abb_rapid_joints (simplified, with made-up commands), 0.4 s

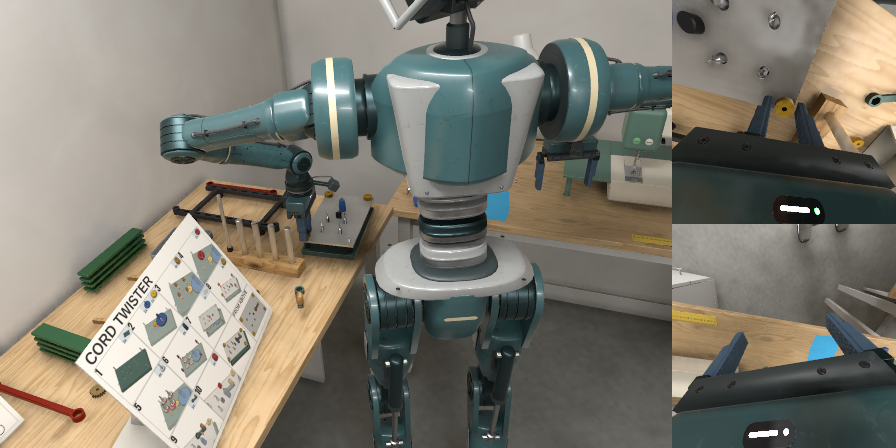R joints 67 88 -95 135 -111 71 -130, 273 -332 166, 0 0 -100, 0 100 0, 110. L joints 49 74 -91 122 57 -63 132, 290 313 67, 0 0 -100, -97 24 0, 33. Torso joints 504. Base. Camera -903 210 869, 84 2 -55, -3 -100 -7
T_ROB_R: MoveAbsJ [67.5,87.8,-94.9,134.8,-110.7,71.5,-129.5], v10, fine, tool0;
T_ROB_R: g_MoveTo 110.0;
T_ROB_L: MoveAbsJ [49.0,74.0,-90.8,121.5,56.8,-63.1,131.9], v10, fine, tool0;
T_ROB_L: g_MoveTo 32.8;
Set_torso [504.5];
Set_base [0.0,0.0,0.0];

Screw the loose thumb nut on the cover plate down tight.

T_ROB_L: g_MoveTo 29.5;
Set_base [0.1,0.0,0.0];
